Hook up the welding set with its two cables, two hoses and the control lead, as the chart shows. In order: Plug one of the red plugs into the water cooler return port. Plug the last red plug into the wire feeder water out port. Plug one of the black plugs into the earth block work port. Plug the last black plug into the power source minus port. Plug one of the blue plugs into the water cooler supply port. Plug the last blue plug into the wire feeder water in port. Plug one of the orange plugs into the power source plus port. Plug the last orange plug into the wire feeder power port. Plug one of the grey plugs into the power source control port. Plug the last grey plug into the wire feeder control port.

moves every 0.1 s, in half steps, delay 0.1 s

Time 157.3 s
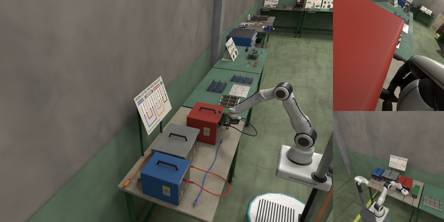C532 R630815689488599509546498589006t524546654i525584656m509564589r486561580l469559572e687684603

R490496502
R488496503
R485496504
R482496505
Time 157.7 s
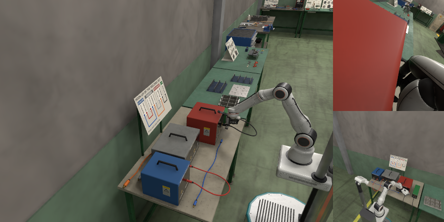C532 R629815689488599509546498589006t523546654i525584656m509564589r486561580l469559572e686684604

R482496505
R480494506
R480494506
R480496506
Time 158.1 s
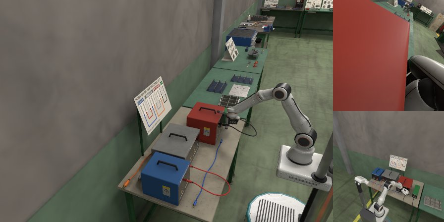C532 R627815690488599509546498589006t520547654i525584656m509564589r486561580l469559572e685685604

R485496504
hold
hold
hold
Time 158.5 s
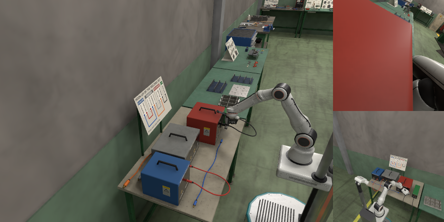C532 R627815690488599509546498589006t520547654i525584656m509564589r486561580l469559572e685685604

R488496503
R493496501
hold
R493496501
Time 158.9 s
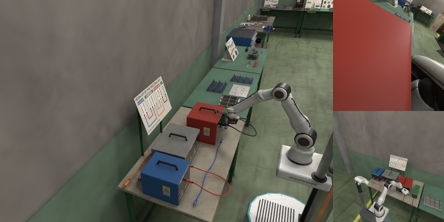C532 R627815690488599509546498589006t520547654i525584656m509564589r486561580l469559572e685685604

hold
R494496499
R496496500
hold
R497496501
hold
R498496499
hold
R501496498
hold
hold
R503496499
R503496497
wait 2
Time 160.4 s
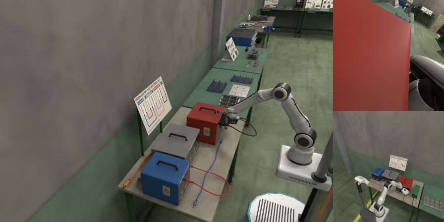C532 R627815690488599509545497589006t522546654i526584656m509564589r486561580l469559572e686685604

Rt503517492i503484491
Rt501507497i501493497
Rt500499500i500500501
Rt500499500i500501500
Rt500499500i500502500
Rt500499499i500502499
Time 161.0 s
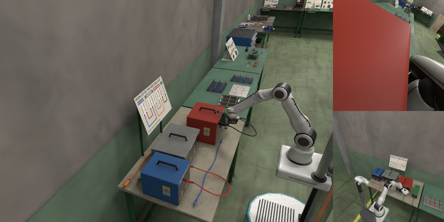C532 R627815690488599509545497589009t522544654i525586657m509564589r486561580l469559572e686685604

Rt500496500i500504499m500500501r500500501l500500501
Rt501493501i499508499m500499507r500498506l500499502
Rt502495501i499506500m500497510r500498505l501497507
Rt502499500m500498511r500496506l501498505
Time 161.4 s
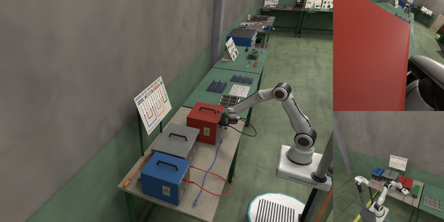C532 R627815690488599509545497589018t522539655i525593656m509563593r486559583l469558574e686685604

Rm500500508r500499507l502497505
Rm500501506r500499506l501498504
Rr500501505
Rr500500503l500500502
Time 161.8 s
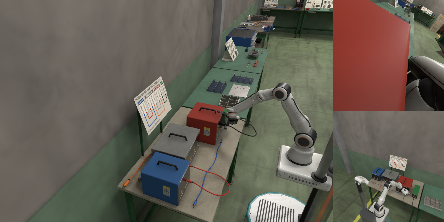C532 R627815690488599509545497589018t524539654i524594656m509562604r486557591l470554581e686685604

Rl500501502
hold
R503492497l500501502
R506482496
R510464491
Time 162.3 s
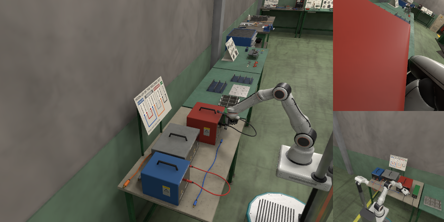C532 R627814690488599509545497589018t524539654i524594656m509562605r486557594l470555584e686684603

R514450484
R517440466500498500500
R521436448498494499500t501501500i500499500
R522438427498490499500t500502500i500498500l501500499
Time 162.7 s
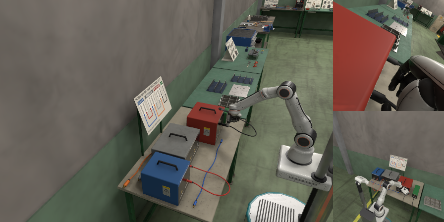C532 R630805686488599509545497589018t524539654i524594656m509562605r486557594l469556585e692679598

R522446411498488499500t500501500i500499500l501500500
R519458399497488501500t500502500i500498500
R516466395497488501500t501500500i500500501
R511478393497486501500t501500500i500501500
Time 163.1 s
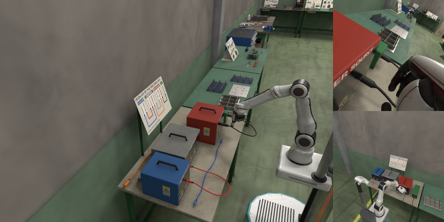C532 R633793668487599508537497593015t524540654i524593656m509562605r486557594l470556585e706671585

R504488392496486500500t500499500i500501500
R501496391496488500500
R497498389496488500500
R497500389496486500500
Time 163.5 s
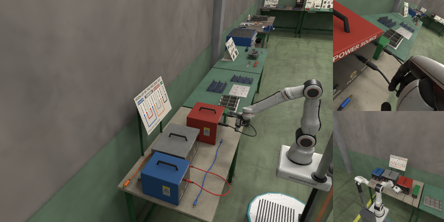C532 R634789644485599507529498596016t525540654i524593657m509562605r486557594l470556585e718667575

R496502391496486500500
R496502395496486500500
R497502404496488500500
R498502420493490501500
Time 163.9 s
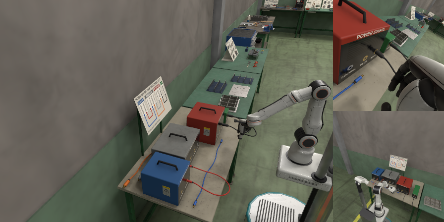C532 R633789621484598506519497598016t524540654i524593657m509562605r486557594l470556585e725667571

R497502437494492499500
R499500458496494500500
R499500473
R501500487
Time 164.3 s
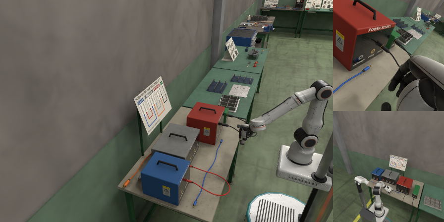C532 R632789607483598504514499599016t524540654i524593657m509562605r486557594l470556585e728667571

hold
R500500500498498499500
hold
R502500501
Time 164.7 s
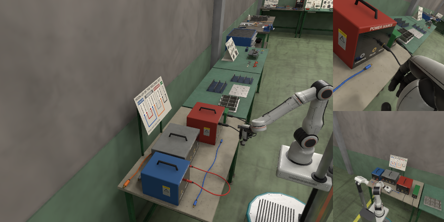C532 R632789605483599502513500599016t524540654i524593657m509562605r486557594l470556585e728667571

B502505500
B507514500
B513526500
B519537500
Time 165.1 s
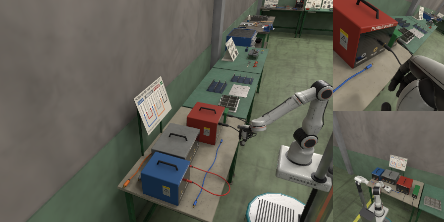C532 R631789604483598502513500599016t524540654i524593657m509562605r486557594l470556585e726667569

B523546500
B525551501
B527556501
B528557500
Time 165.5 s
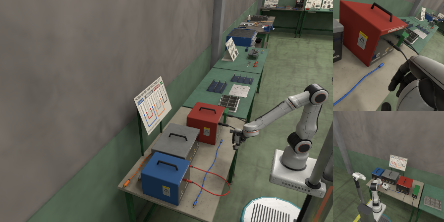C532 R614789591483599502513500599016t524540654i524593657m509562605r486557594l470556585e710667557

B527555500
B525550501
B522544501
B517535500
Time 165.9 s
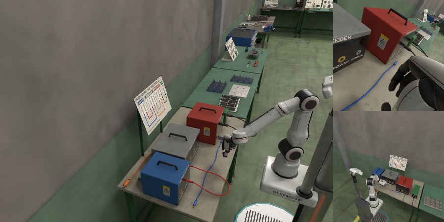C532 R592789574483599502512500599016t524540654i524593657m509562605r486557594l470556585e688667540

B512524500
B506513500
hold
hold
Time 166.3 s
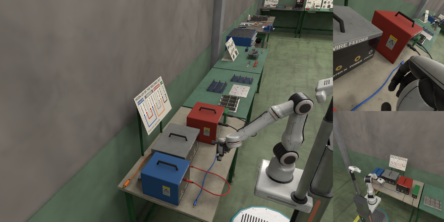C532 R582789566483599502513500599016t524540654i524593657m509562605r486557594l470556585e678667533

hold
hold
hold
hold
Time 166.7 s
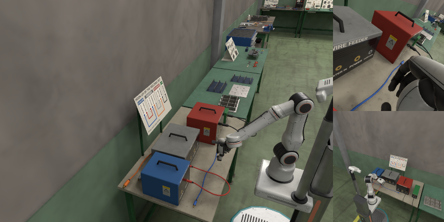C532 R583789566483599502512500599016t524540654i524593657m509562605r486557594l470556585e679667533

hold
R497500497500496500500
R493502490500492500500
R487504481500488500500
R481506474500482500500
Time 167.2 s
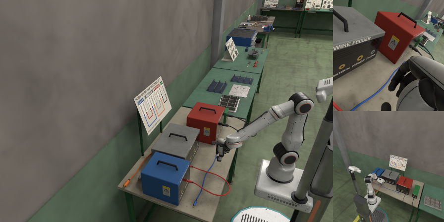C532 R581790565483599502508500600016t524540654i524593657m509562605r486557594l470556585e678667533

R474508464500474500500
R469512456500468500500
R464512449502466501500
R460512447502462501500
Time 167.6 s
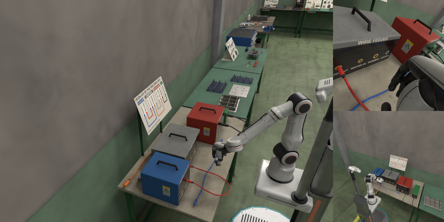C532 R575792556484599499488499599016t524540654i524593657m509562605r486557594l470556585e677667533

R458512446499462502500
R460512447499462502500
R461512445499462502500
R461512445499460502500
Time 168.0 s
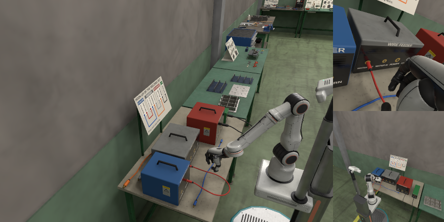C532 R566795544485599496461498592016t524540654i524593657m509562605r486557594l470556585e672667532

R458512446499460502500
R460512447499462502500
R460512447499462502500
R461512445499462502500
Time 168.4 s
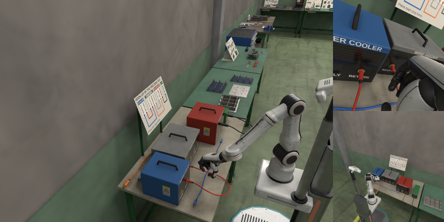C532 R557799532487599493436498577016t524540654i524593657m509562605r486557594l470556585e667667530

R458512446499462502500
R458510446499462502500
R460512447499462502500
R460514447499462502500
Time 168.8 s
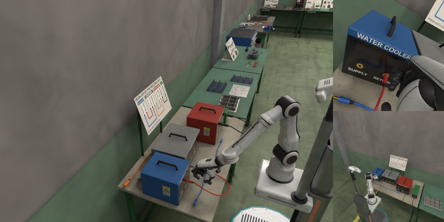C532 R548802520490599490417497556016t524540654i524593657m509562605r486557594l470556585e660669529

R462524452499462502500
R466534459499466502500
R473552466497478501500
R481562474
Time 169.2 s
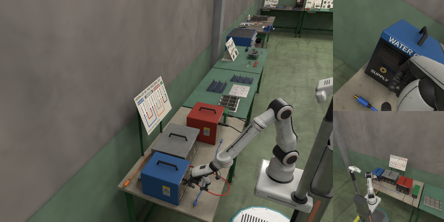C532 R540809510494599489405498532016t524540654i524593657m509562605r486557594l470556585e650672526

R489558484
R496544494
R500528500
R499514502
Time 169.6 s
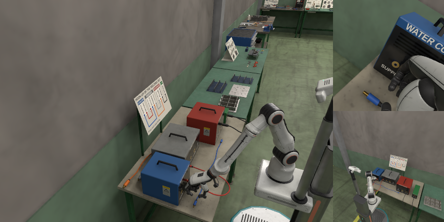C532 R538822507494599488405498530016t524540654i524593657m509562605r486557594l470556585e638677523

R501506503
hold
hold
hold
R502502496498508499500
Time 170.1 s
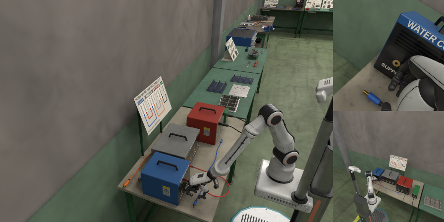C532 R538823507493599488405497531016t524540654i524593657m509562605r486557594l470556584e636678523

R501502492497518501500
R503502488497522501500l500499500
R505502489496522498500
R503502488496524498500
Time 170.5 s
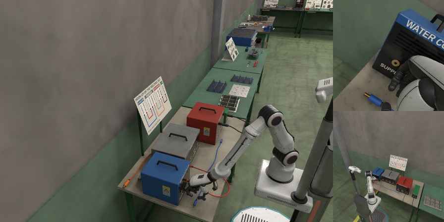C532 R538823506492599489408497540016t524540654i524593657m509562605r486557594l470556585e636678521

R502504490497522501500
R504506491499516502500
R502508495500510500500
R502508496500506500500
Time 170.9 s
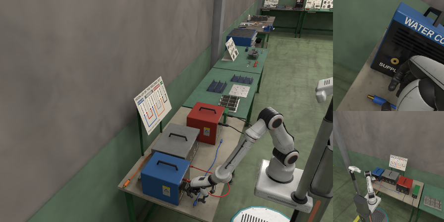C532 R538824503490599489415497553016t524540654i524593657m509562605r486557594l470555585e635680517

R503510499
R503510499
R502510501l501500499
R502510501
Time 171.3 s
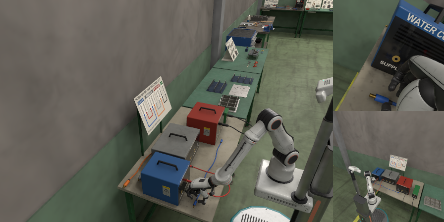C532 R538826503490599490417497555016t524540654i524593657m509562605r486557594l470555585e633681516

R502510501l501501499
R502510501
R502512501
R502512501
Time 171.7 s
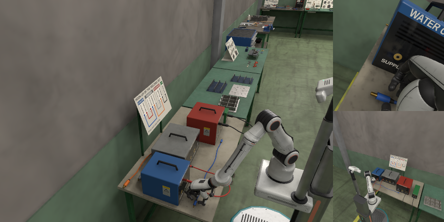C532 R538828503490599490417497555016t524540654i524593657m509562605r486557594l471556584e632682515

R502510501l500500501
R500510500
R501510503
R502498501500500500500t500500501
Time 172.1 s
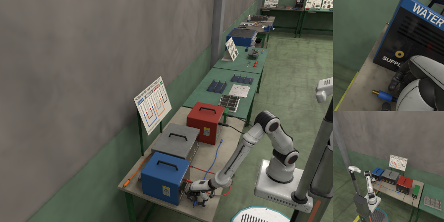C532 R538831502490599490417497555016t524540654i524593657m509562605r486557594l470556584e630683515

hold
R499498502497500501500
R501500503l499500500
R501500503
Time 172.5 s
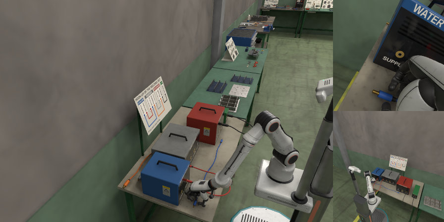C532 R538831502490599491417497555016t524540654i524593657m509562605r486557594l470556585e630683515

hold
Rl500500501
Rl501500501
Rt500501501i500498500
R501502503t500504500i500495500
hold
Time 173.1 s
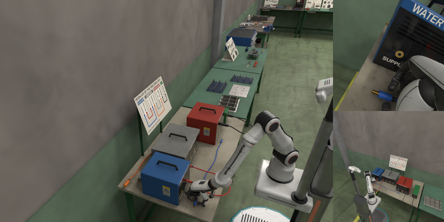C532 R538831502490599490417497556015t524541655i524592657m509562605r486557594l470555585e630683515

Rt500503500i501495500
Rt500502500i501495500
R501500503497500501500i501495500
Rt500502501i501495500
